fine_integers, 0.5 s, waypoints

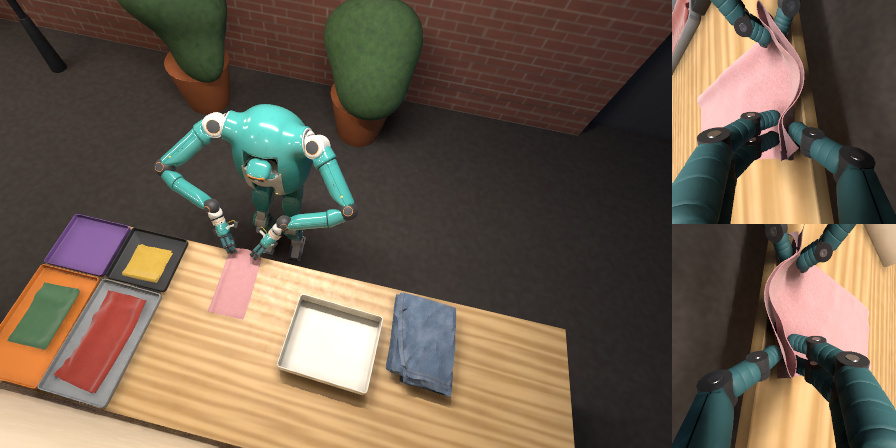R 456 -62 828, 52 50 -69, 73 17 66, 4, tips 0 -11 146, 12 11 147, -12 9 147. L 457 52 827, 53 -50 -69, -72 17 -67, 7, tips 0 13 145, 12 -11 147, -12 -11 147. Base. Camera 1098 512 2483, -48 -6 -87, -23 97 5
45627,-6231,82811,15519,22784,11500,391,0,-1105,14585,1151,1059,14694,-1152,933,14708,45660,5204,82682,-15434,22669,-11586,679,0,1282,14529,1151,-1124,14671,-1152,-1091,14682,0,0,0

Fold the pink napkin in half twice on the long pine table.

45357,-6235,82481,15517,22783,11497,8,0,-472,14503,1152,260,14585,-1152,209,14629,45281,5203,82390,-15432,22668,-11584,0,0,443,14550,1151,-136,14693,-1151,-45,14711,-12,-1,0
